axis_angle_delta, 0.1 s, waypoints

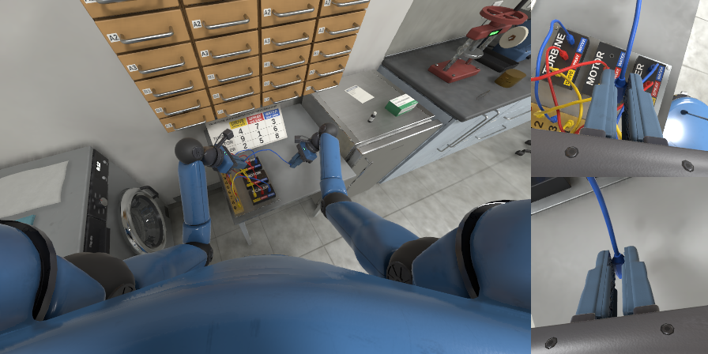R 582 -156 79, -11 56 -82, 98 19 -1, 12. L 490 73 231, 33 -55 -77, -86 -50 -1, 12. Base. Camera 97 -3 794, 50 -2 -86, -4 -100 0

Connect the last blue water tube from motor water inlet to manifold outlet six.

right position: -0.5 2.0 0.2; rotation: 0.95 0.13 -0.28 5.0; gripper: 0.0
left position: -0.7 1.9 -0.2; rotation: -0.86 -0.51 -0.03 4.8; gripper: 0.0
base: 0.0 0.1 0.0
